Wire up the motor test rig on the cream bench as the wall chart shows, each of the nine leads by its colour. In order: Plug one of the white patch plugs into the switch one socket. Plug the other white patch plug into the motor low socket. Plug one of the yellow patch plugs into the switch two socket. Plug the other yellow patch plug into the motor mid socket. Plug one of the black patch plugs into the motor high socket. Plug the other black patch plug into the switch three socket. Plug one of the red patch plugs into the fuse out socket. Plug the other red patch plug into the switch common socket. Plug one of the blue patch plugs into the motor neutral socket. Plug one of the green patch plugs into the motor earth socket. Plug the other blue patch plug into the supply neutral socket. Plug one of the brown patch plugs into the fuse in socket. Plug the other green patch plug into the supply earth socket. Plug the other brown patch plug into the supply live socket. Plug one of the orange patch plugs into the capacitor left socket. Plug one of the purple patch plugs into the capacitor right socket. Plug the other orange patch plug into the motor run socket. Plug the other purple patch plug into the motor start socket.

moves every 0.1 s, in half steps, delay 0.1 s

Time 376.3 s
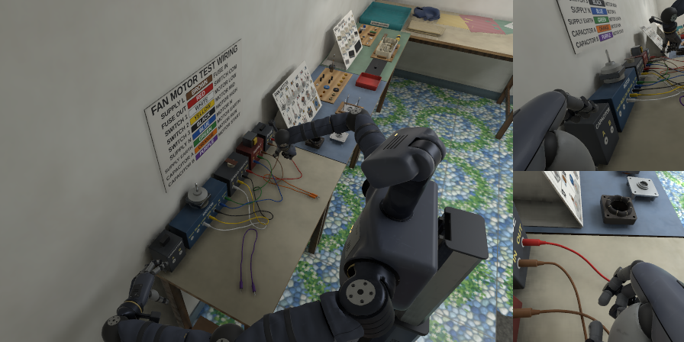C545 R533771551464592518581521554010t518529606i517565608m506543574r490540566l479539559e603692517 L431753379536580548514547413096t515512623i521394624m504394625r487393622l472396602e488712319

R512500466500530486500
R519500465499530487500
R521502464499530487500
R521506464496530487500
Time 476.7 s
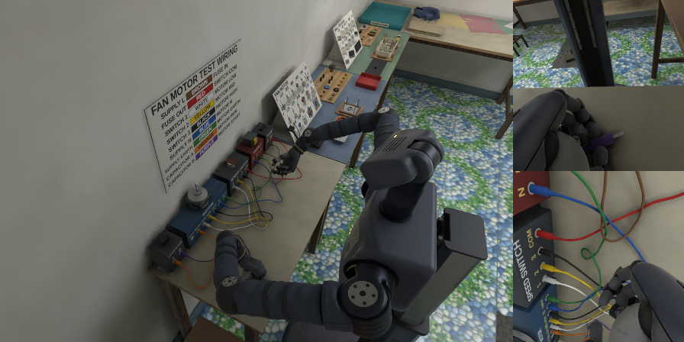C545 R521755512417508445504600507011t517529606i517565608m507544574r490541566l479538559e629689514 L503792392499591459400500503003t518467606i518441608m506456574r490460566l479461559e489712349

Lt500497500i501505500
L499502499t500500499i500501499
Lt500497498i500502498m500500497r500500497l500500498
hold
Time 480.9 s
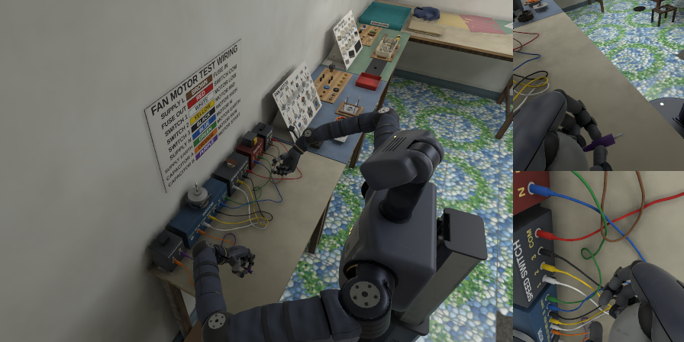C545 R521755512417508445504600507011t517529606i517565608m507544574r490541566l479538559e629689514 L497772400536590476446499416001t518466607i519444608m507456567r490459559l479459554e485703322

L491498505500466500500
L491498505501466501500e503488472
L491498505499466501500
L491498505499466501500
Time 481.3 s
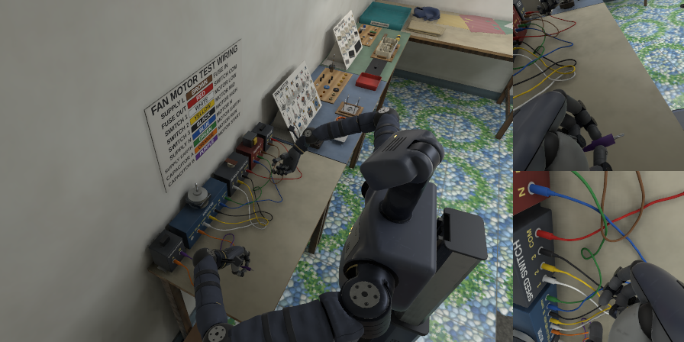C545 R521755512417508445504600507011t517529606i517565608m507544574r490541566l479538559e629689514 L496771402540590486470499405001t518466607i519444608m507456567r490459559l479459554e485702314

L494498506500466500500
L494496506500466500500
L493498507500466500500
L490498507499466501500e499476484
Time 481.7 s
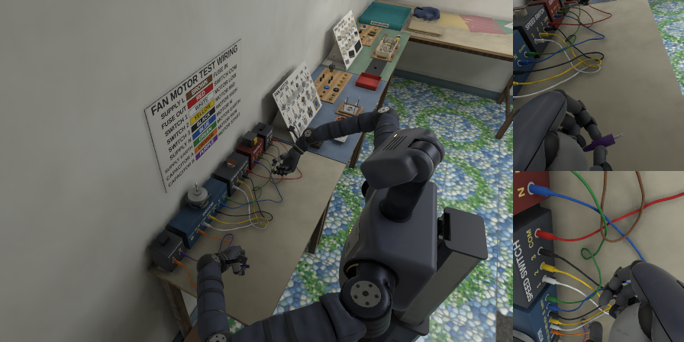C545 R521755512417508445504600507011t517529606i517565608m507544574r490541566l479538559e628689515 L494771403543590496496498400001t518466607i519444608m507456567r490459559l479459554e486699309

L491498505499466501500e497468491
L490498507499464501500
L490498507499464501500
L493500507500466500500
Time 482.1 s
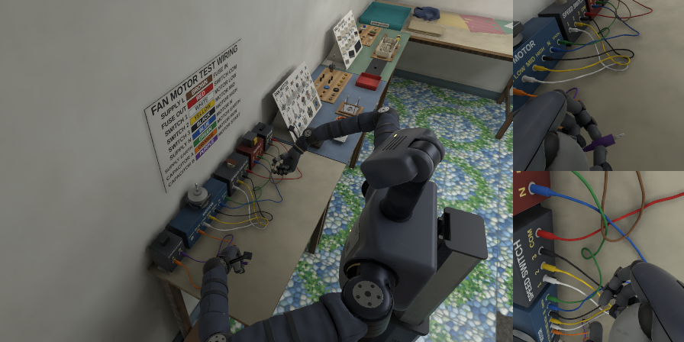C545 R521755512417508445504600508011t517529606i517565608m507544574r490541566l479538559e628689515 L492771405541591507522497403001t518466607i519444608m507456567r490459559l479459554e486693307

L493498507499466499500e493458515
Re501506499 L493498507499466499500e495470513
Re501500499 L494498508499468499500e500498500
L493498507499466499500e506530486
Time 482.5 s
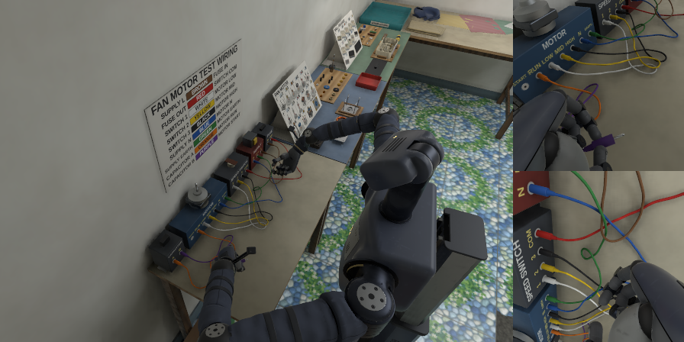C545 R521755512417508445504600507011t517529606i517565608m507544574r490541566l479538559e629690514 L490771407539591516546496411001t518466607i519444608m507456567r490459559l479459554e485685309

L490502507499464499500
L487500507500464500500
L487498507499464501500
L489498508497464500500
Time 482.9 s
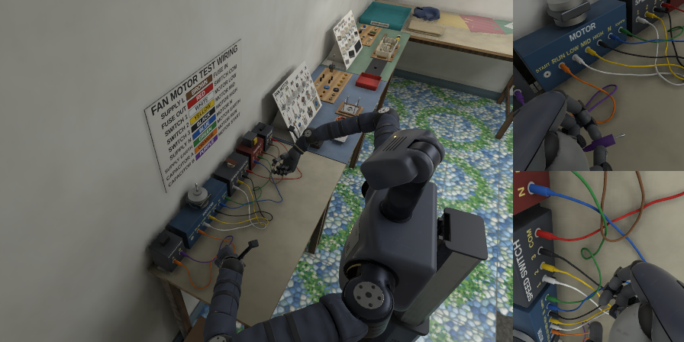C545 R521755512417508445504600508011t517529606i517565608m507544574r490541566l479538559e629689514 L488770409534590525567495426001t518466607i519444608m507456567r490459559l479459554e487694305

L488500511499466499500
L490500513499466499500
L491502511499466499500e500522517
L491502511499466496500
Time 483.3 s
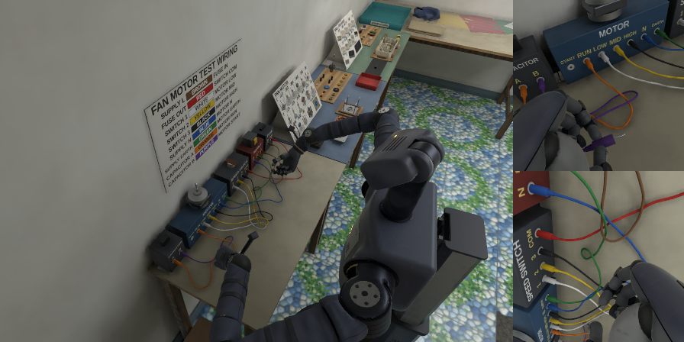C545 R521755512417508445504600507011t517529606i517565608m507544574r490541566l479538559e629689514 L485770412527591532584493447001t518466606i519444608m507456567r490459559l479459554e488702305

L490504513499466496500
L487502512499466496500
L487502512499466496500
L487502512499466496500
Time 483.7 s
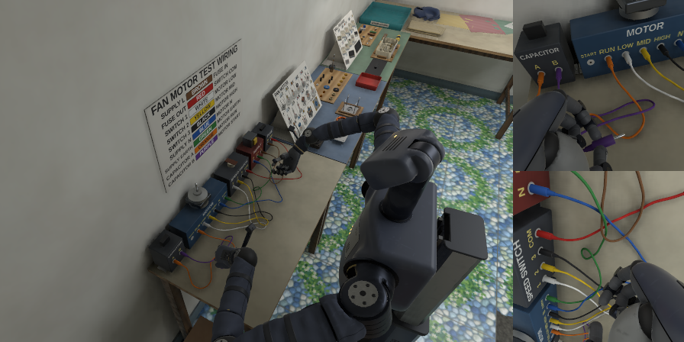C545 R521755512417508445504600507011t517529606i517565608m507544574r490541566l479538559e629689514 L483771414521590538595490470001t518466606i519444608m507456567r490459559l479459554e488707310

L488502514497466494500e496512537
L488502514499466493500e495508538
L486504514500466494500
L486504514500466494500
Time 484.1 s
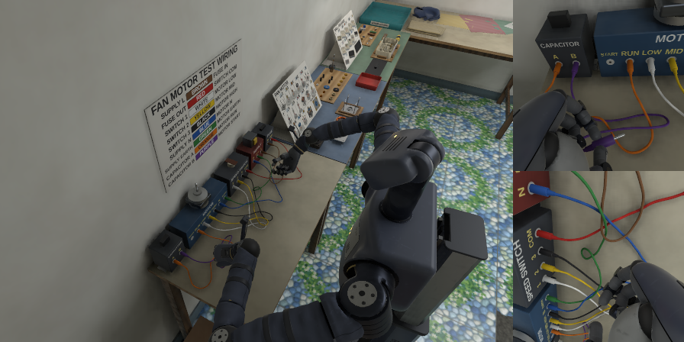C545 R521755512417508445504600508011t517529606i517565608m507544574r490541566l479538559e629689514 L479771417515590542599485496001t518466606i519444608m507456567r490459559l479459554e487710318

L484504515499466493500
L484506515500466492500
L483506514502466493500
L480506514503468494500e503508535
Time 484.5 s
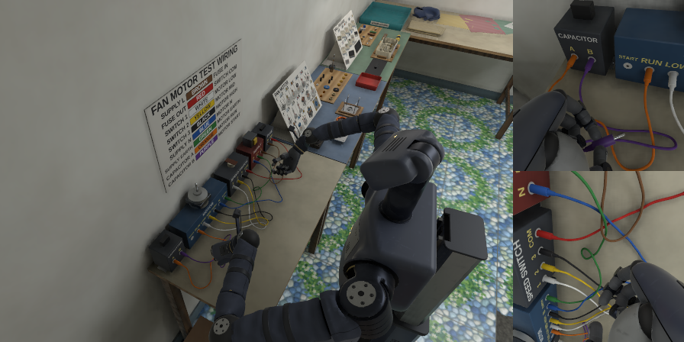C545 R521755512417508445504600508011t517529606i517565608m507544574r490541566l479538559e629690514 L476772421509589545596480522001t518466606i519444608m507456567r490459559l479459554e488714325

L478504515503468494500
L478502515503466494500
L478504515502466493500
L476506515503466494500
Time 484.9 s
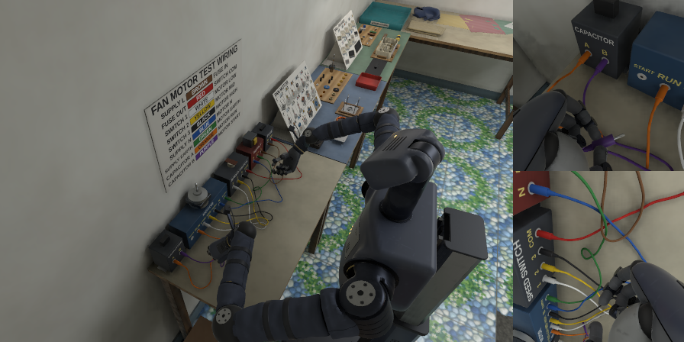C545 R521755512417508445504600508011t517529606i517565608m507544574r490541566l479538559e629689514 L471773424501588548586475544001t518466606i519444608m507456567r490459559l479459554e489716333

L477508514504468496500
L486506508503480497500
L494502503501492499500
hold
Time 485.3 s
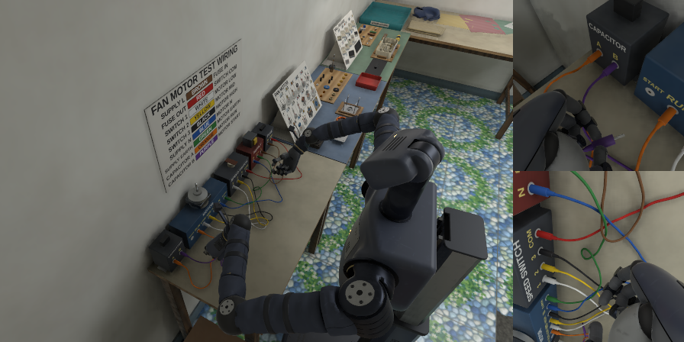C545 R521755512417508445504600507011t517529606i517565608m507544574r490541566l479538559e629689514 L466775427494587549574471561001t518466606i519444608m507456567r490459559l479459554e490719339

hold
L486506508503488497500
L470514518506472494500e506504533
L463520522507466493500e509504541
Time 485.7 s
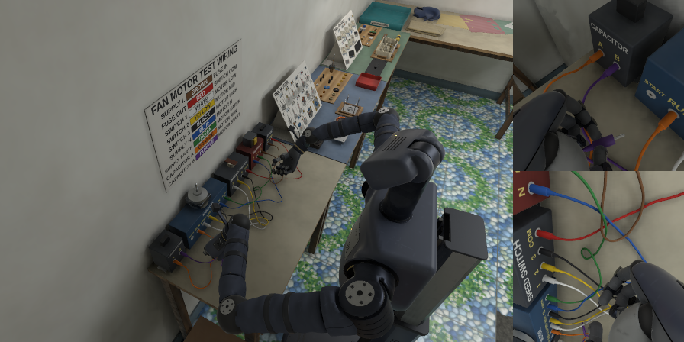C545 R521755512417508445504600508011t517529606i517565608m507544574r490541566l479538559e629689514 L465775428492586550570469564001t518466606i519444608m507456567r490459559l479459554e491719341

L461522520507468493500
L466520516507472496500t500497498i500502499l500500501
L471518514506476497500t500496498i501503499
L479512512504482499500i501504498m500500499r500499499l500500499
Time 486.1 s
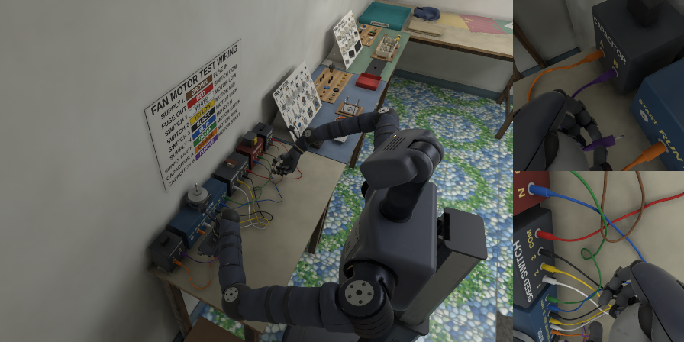C545 R521755512417508445504600507011t517529606i517565608m507544574r490541566l479538559e629689514 L456780432484584552552462577001t518466606i519444608m507456567r490459559l479459554e493721349

L484506510504488499500
L493504504m500499499
L497502500500498500500m500499499
Lt500498499i500503499
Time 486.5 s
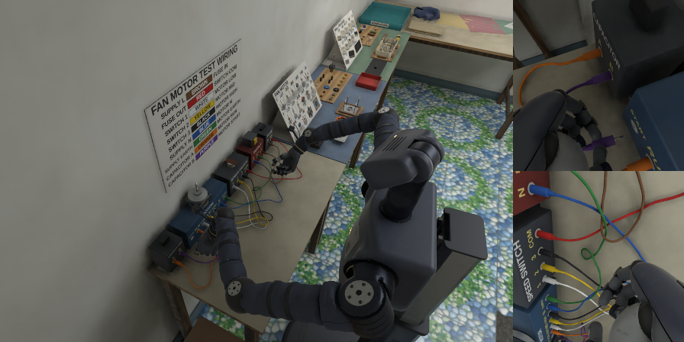C545 R521755512417508445504600507011t517529606i517565608m507544574r490541566l479538559e629689514 L452782434480583552543459580001t518466606i519444608m507456566r490458559l479459553e495721354

Lm500500501r500500501l500500501
hold
Lt500497499m500501502r500501501
L496496498500498500500
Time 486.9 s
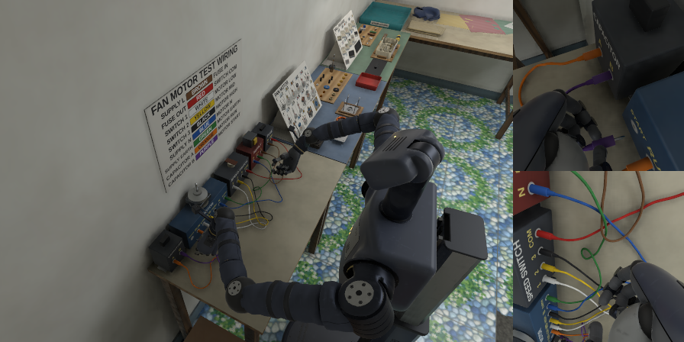C545 R521755512417508445504600507011t517529606i517565608m507544574r490541566l479538559e629689514 L452782434480583552543460581001t518466606i519444608m507456566r490458559l478459554e495721354

L492494500500494500500
L492492500500492500500
L492494500500492500500
L494496500
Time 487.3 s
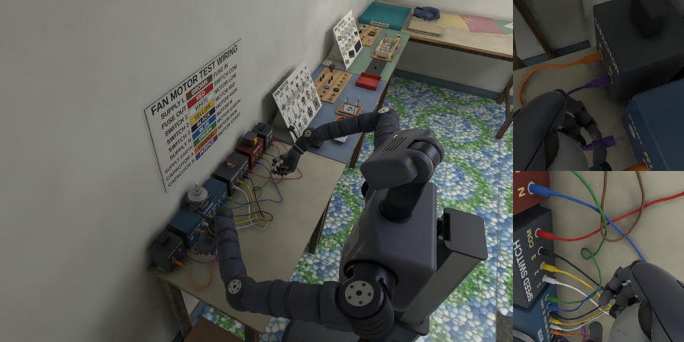C545 R521755512417508445504600507011t517529606i517565608m507544574r490541566l479538559e629689514 L451781434478583551540460582000t518466606i519444608m507457567r490459560l478459554e495721355

Li501504498
Lm500499500
Lm500499499
L499500499
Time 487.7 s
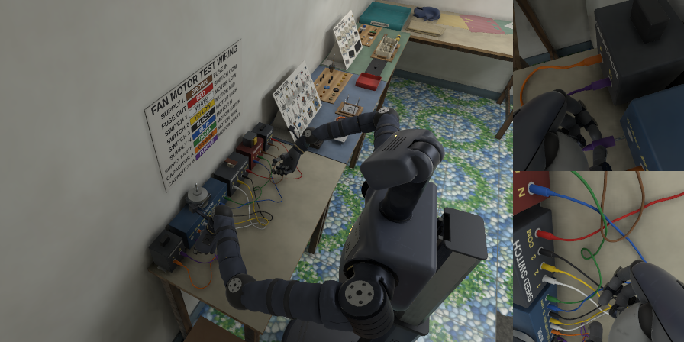C545 R521755512417508445504600507011t517529606i517565608m507544574r490541566l479538559e629689514 L450780434477583551539460583001t518466606i519444608m507456568r490459560l478459554e495720356

L497500500
L494498500r500499499
L494498503
L496498501
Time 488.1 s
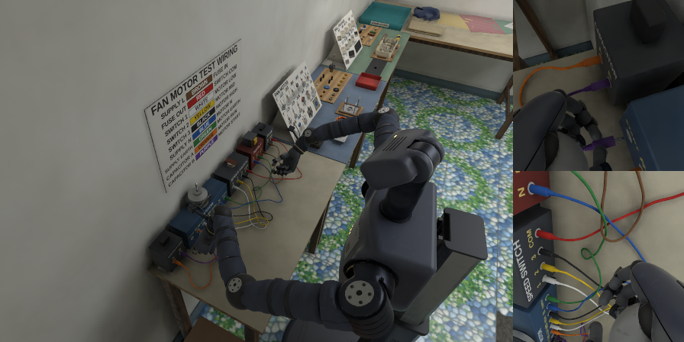C545 R521755512417508445504600507011t517529606i517565608m507544574r490541566l479538559e629689514 L449780434477583551539460583001t518466606i519444608m507456567r490459560l478459554e495720356

L497500500
L497500500
L499500501
L499498501
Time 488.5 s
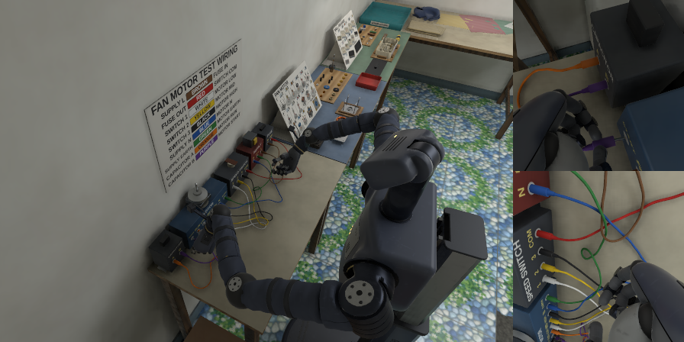C545 R521755512417508445504600507011t517529606i517565608m507544574r490541566l479538559e629689514 L449780434477583551539460583001t518466606i519444608m507456567r490458559l478459554e495720357

L496500501
hold
L497500503
hold
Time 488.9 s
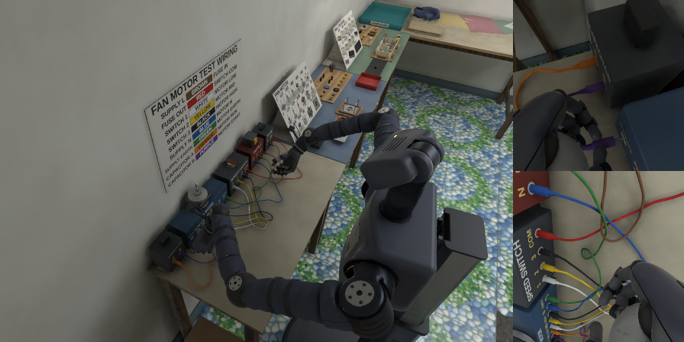C545 R521755512417508445504600507011t517529606i517565608m507544574r490541566l479538559e629689514 L448780435477583551539460583001t518466606i519444608m507456567r490458559l478459554e495720357

L497500503
L496500501
L494500503
L496502504
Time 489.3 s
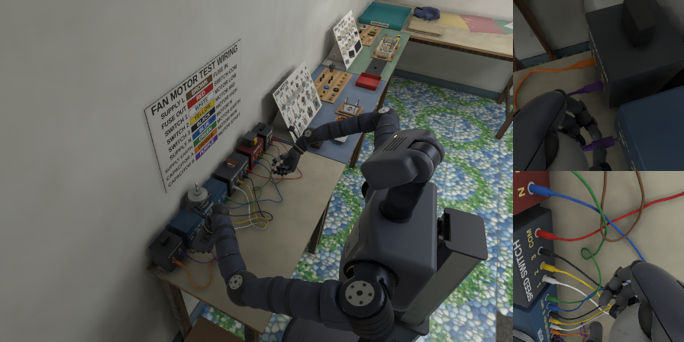C545 R521755512417508445504600508011t517529606i517565608m507544574r490541566l479538559e629689514 L448780435477583551539460583001t517466606i519444608m507456567r490458559l478459554e495720358

Lt501496498
Lt501495498i501505497m500500499r500500499l500500499
L497500500m500500498r500500498l500499498
Lt501494498i501506497m500500497r500499498
